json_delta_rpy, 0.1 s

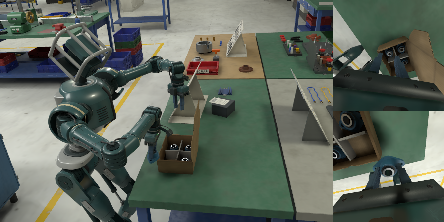R 363 -95 139, -11 0 -99, 0 -100 0, 45. L 440 197 232, -1 -8 -100, 83 -55 4, 35. Base. Camera 765 -1264 986, -23 86 -46, 97 22 -8

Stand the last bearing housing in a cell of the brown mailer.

{"right": {"position": {"x": 9.2, "y": 14.7, "z": -2.9}, "grip": 0.31}, "left": {"position": {"x": 7.6, "y": 3.0, "z": 5.8}, "rotation": {"roll": -0.2, "pitch": 0.4, "yaw": 3.7}}}
